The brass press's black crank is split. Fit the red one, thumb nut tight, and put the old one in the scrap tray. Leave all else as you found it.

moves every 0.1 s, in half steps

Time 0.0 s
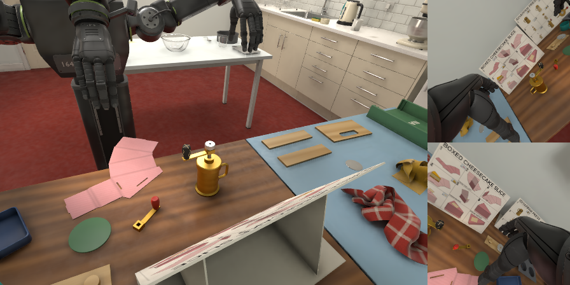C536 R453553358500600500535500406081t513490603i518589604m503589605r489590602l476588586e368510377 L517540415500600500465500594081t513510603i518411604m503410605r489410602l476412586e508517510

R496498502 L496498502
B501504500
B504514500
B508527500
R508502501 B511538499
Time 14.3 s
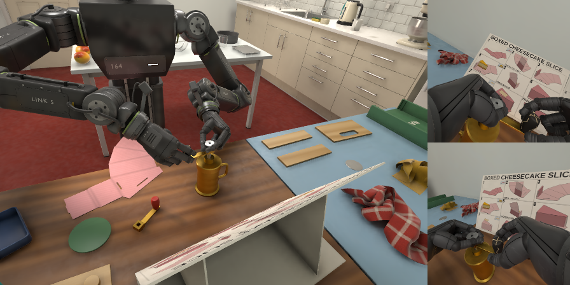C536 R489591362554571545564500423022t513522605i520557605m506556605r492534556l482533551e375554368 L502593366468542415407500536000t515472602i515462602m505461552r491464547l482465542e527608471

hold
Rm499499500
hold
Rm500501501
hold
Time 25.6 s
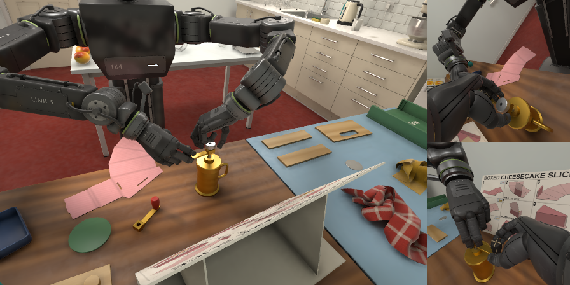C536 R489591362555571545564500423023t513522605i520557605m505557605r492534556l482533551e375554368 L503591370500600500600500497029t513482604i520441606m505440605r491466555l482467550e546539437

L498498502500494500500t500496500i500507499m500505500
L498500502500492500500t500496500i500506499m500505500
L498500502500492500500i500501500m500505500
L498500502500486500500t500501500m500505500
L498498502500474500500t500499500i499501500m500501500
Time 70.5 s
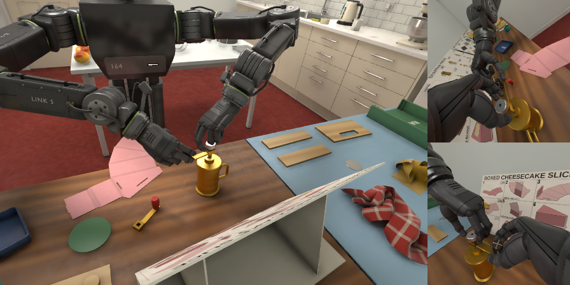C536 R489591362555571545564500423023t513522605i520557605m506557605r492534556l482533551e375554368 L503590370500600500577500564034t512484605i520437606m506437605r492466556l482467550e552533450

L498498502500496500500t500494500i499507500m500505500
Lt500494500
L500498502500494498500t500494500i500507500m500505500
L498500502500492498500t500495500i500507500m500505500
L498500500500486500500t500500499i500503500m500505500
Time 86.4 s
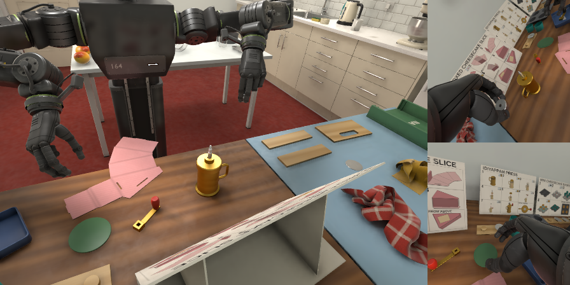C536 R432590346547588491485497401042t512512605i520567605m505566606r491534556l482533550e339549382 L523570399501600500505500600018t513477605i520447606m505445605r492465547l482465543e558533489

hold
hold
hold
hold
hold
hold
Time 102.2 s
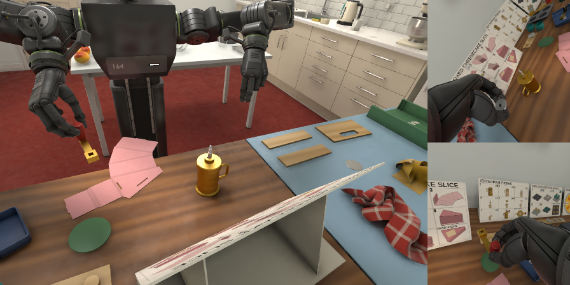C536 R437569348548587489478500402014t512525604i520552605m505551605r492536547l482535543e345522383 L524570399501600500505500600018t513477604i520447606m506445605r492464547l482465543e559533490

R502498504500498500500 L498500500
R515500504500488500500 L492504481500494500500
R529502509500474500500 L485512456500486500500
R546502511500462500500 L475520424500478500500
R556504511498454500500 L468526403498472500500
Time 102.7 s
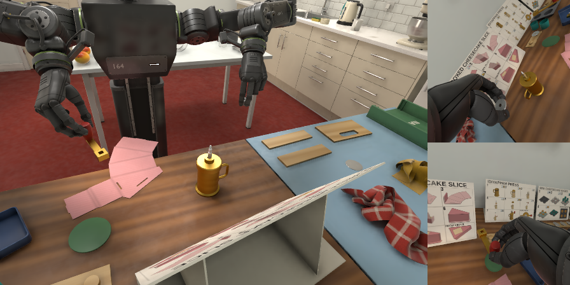C536 R441570349549587495489500401014t512525604i520552605m505551605r492536547l482535543e346523382 L523572394500600501499499600018t513477604i520447606m506445605r492464547l482465543e559529483

R562502513498450498500 L468526403498472500500
R564502514498448498500e526498485 L472522417496476500500e474458400
R564502516500448498500 L479512446496484500500e480474434
R565502518500448498500
R566500516500448498500 L495500493498496500500
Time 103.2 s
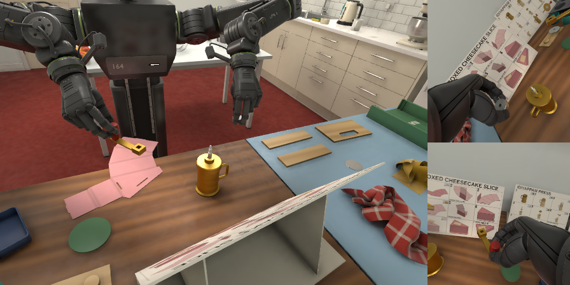C536 R453571352548587511523500403014t512525604i521552605m505551605r492536547l482535543e352523379 L518576379500600500484500599018t513477604i520447606m506444605r492464547l482465543e555521466

R566500516498448498500
R568502516498448498500
R566502514498448498500
R566502514500448498500
R566502516500448498500
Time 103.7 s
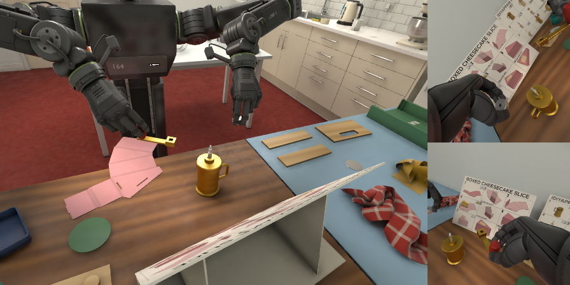C536 R466572356541587527555500417014t512525604i521552605m505551605r492536547l482535543e361523375 L518576378500600500484500599018t513477604i520447606m506444605r492464547l482465543e555521465

R568502516500448498500
R568502516498448498500
R568502516500448498500
R568504516500448498500
R567508518500448498500
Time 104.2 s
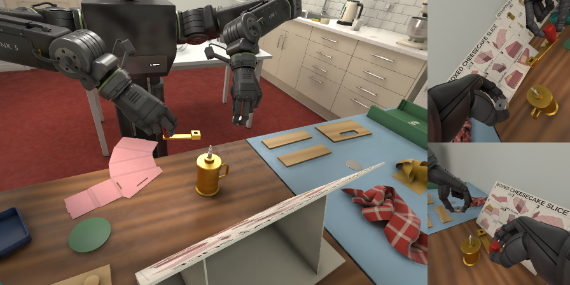C536 R480572359529587539581500442014t512525604i521552605m505551605r492536547l482535543e374530370 L518576378500600500484500599018t513477604i520447606m506444605r492464547l482465543e555521465

R564516516500452498500t503516495e585552484
R550536514498462498500e567548490
R533550510498474498500e546544495
R515544506
R504526503500494498500
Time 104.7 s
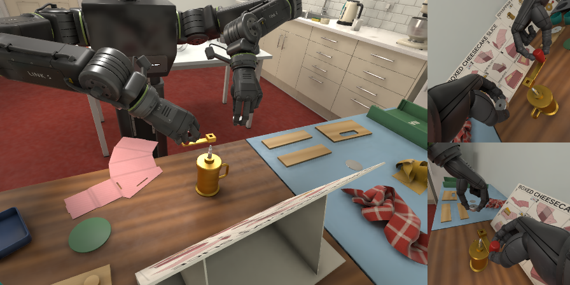C536 R489579361518587545593499463014t513525604i521552605m505551605r492536547l482535543e386539368 L518576378500600500484500599018t513477604i520447606m506444605r492464547l482465543e555521465

hold
hold
R498500502
hold
R496500502
R494508503500500496500
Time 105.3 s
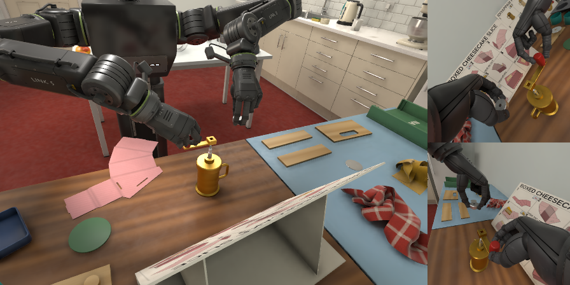C536 R489581361519587545593499464014t513525604i521552605m505551605r492536547l482535543e386540368 L518576378500600500484500599018t513477604i520447606m506444605r492464547l482465543e555521466

R494518503499500492500
R494524503
R496524502
R496524502500498498500
R498522502
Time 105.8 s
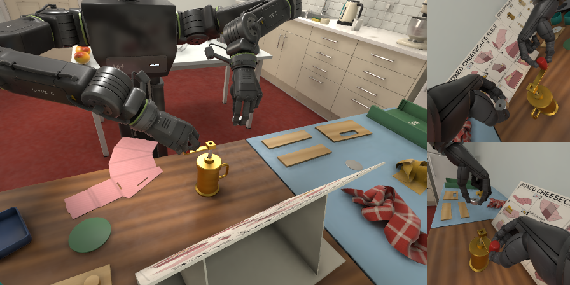C536 R489585362521587545593495465014t513525604i521552605m505551605r492536547l482535543e385544368 L518576378500600500484500599018t513477604i520447606m506444605r492464547l482465543e555521466

R498522502 Lt500485496i498510496
R498522502
hold
hold
Lt503484496m500505499
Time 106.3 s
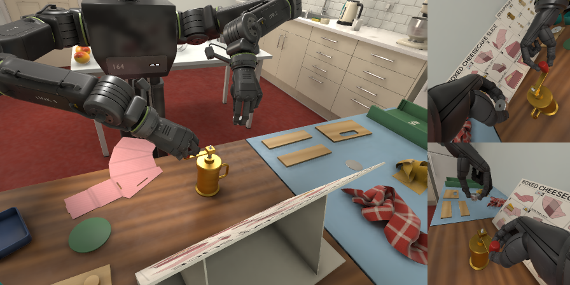C536 R489589362521587545594495465014t513525604i521552605m505551605r492536547l482535543e385546368 L518576378500600500484500599018t511477604i520448605m506445605r492464547l482465543e555521466

hold
hold
R498500500t501508498i498494498m500497499
Rt500501500i500499500m500499500
Rt500499500i500501500m500501500 Lt502489497i499507498m500504498
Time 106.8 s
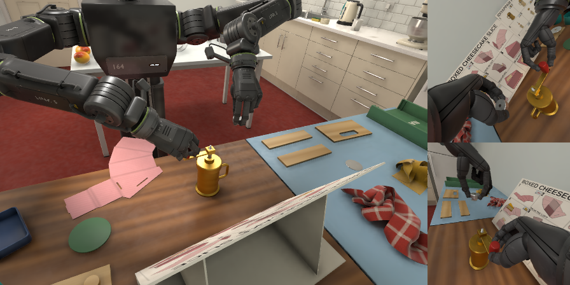C536 R489589361521587545594495465016t512523605i520553606m505551605r492536547l482535543e385547368 L518576378500600500484500599018t512477605i520447605m506444605r492464547l482465543e555521466

Rt500499500i500502500m500502500
Rt500499500i500502500m500503500
Rt500498500i500503500m500503500
Rt500492500i500508500m500509500r500500502l500499502
Rt500492500i500509500m500509500r500499503l501498503
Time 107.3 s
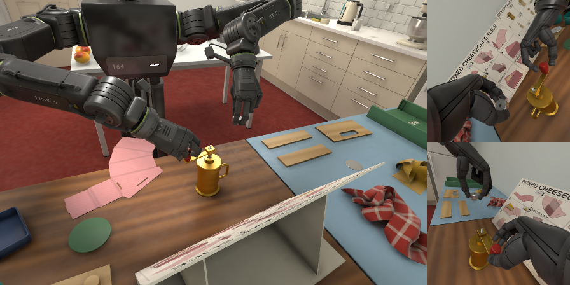C536 R489589361521587545594495465028t512518605i521559606m505558605r492535548l482535544e385547368 L518576378500600500484500599019t513477605i520447605m506444605r492464547l482465543e555521466

Rt500495500r500498504l501498505
Rr500499505l500500503
Rl500500503
Ri499500500m500501500r500500503
R496500502502506498500l500499502 L492502499500496500500
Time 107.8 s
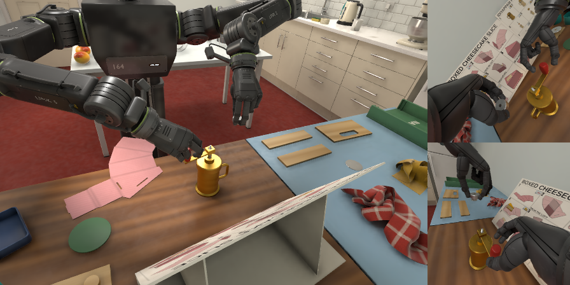C536 R489589361521587545593495465036t512515605i520564606m505563605r492534554l482533549e385547368 L518576378500600500484500599019t513477605i520447605m506444605r492464547l482465543e555521466

R496502502508514497500r500500502l500500501 L483504494500490500500
R496504502511524495500l500500501 L472510487500484500500
R494504503515534492500e480484500 L461514480500478500500
R494506503517538490500 L453518477500474500500
R495506505519540490500 L449520476500470500500
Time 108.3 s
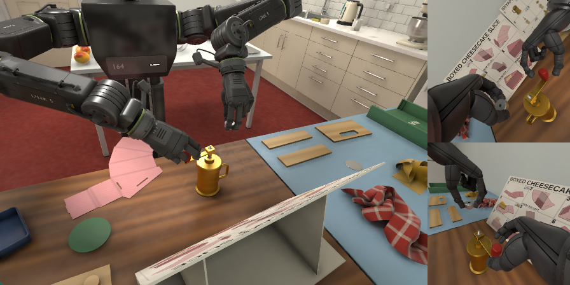C536 R489590362534582547585495447036t512515605i520564606m505564606r492534556l482533550e382545368 L512579375500600500471500596019t513477605i520447605m506444605r492464547l482465542e552519458

R495508505521542489500 L447520476500468500500t501487497
R497506504521542489500e498446504 L449524474498468498500t501485496i498508497m500505499
R497506504519540490500e507442505 L453524477498472498500t502484495i498509497m500506498
R497506506517534492500e500466504 L462526482498478500500
R497504506515526492500 L472520487498484500500e470498455
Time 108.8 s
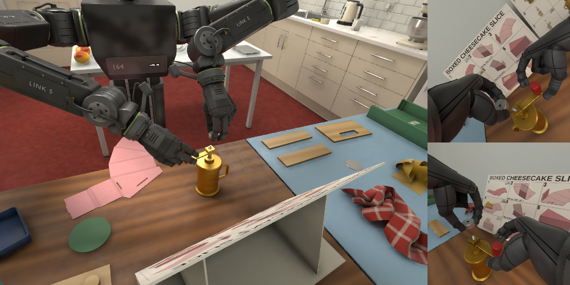C536 R489591362551573545568499426036t512515605i520564606m505564606r492534556l482533550e381536368 L504584370500600500453500588018t513476605i520447605m506444605r492464547l482465543e544517444

R497502506509518495500 L483514494t501486496m499505498
Lt501489498i499507498m499504499
hold
L498498502500500500500t501489497
hold
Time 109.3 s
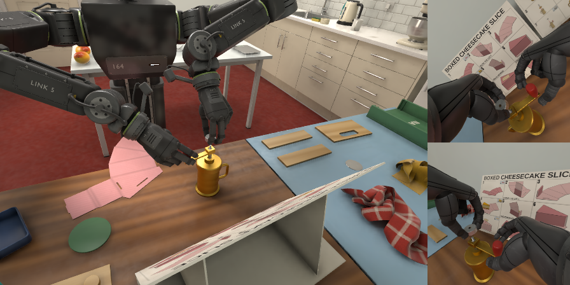C536 R489592362555571545563500423036t512515605i520564606m505564606r492534556l482533550e379538368 L502585370500600500451500587019t513477605i520447605m505444605r492464547l482465543e542516441

L498498502
Rt501506500i500494500m500495500 L498504502
L500514504
Rt500502500i500497500m500497500 L501520506
Rt500506499i500497499m500497499r500500499 L501522506
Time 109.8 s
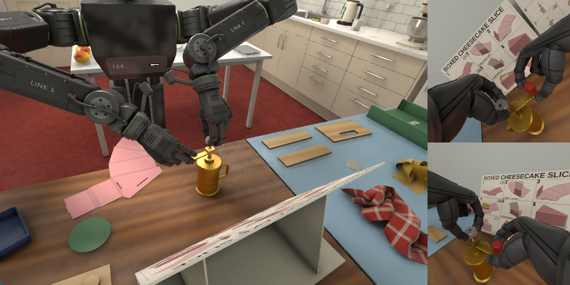C536 R489592362555571545563500422027t513519605i520559606m505559605r492534556l482533550e379538368 L502587370500600500451500587019t513477605i520447605m505444605r492464547l482465543e542517441

Rt500501500i500499500m500498500r500499500 L500520504
Rr500499500 L500518502
Rt500499500r500500501 L498514502
Rr500501500
hold
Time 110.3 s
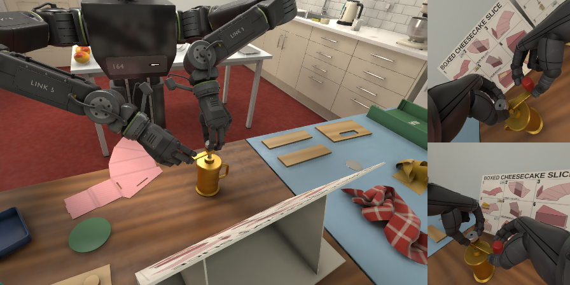C536 R489592362555571545563500422024t513521604i520558606m505557605r492534556l482533550e379538368 L502590370500600500451500587019t513477605i520447605m505444605r492464547l482465542e543519440

hold
hold
hold
L500500502502538500500
L500500504502578500500e534510546
L500500504502610500500t499488497m500505498
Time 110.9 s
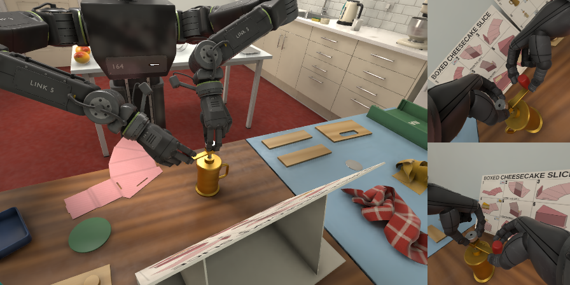C536 R489592362555571545563500422024t513521604i520558606m505557605r492534556l482533550e379538368 L502591370500600501472499596018t514476604i520447605m505444605r492464547l482465543e545520442

L503500506500622502500t499487497i498508498m500506498e544526561
L502500504498628502500t499486496e540540550
L504500503498628502500t499486496i498509497m500507497
L504500502496628502500
L506500499496628502500i499509497
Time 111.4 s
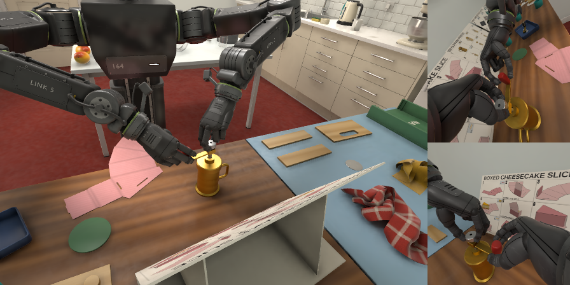C536 R489592362555571545563500422024t513521604i520558606m505557605r492534556l482533550e379538368 L502591371502600502554497584017t513475604i519447605m505444605r492464547l482465543e552526451

L504500500497630504500
L504498500499630506500
L502500500501632506500e470552431
L500500500501626506500e456530421
L498500500498592504500
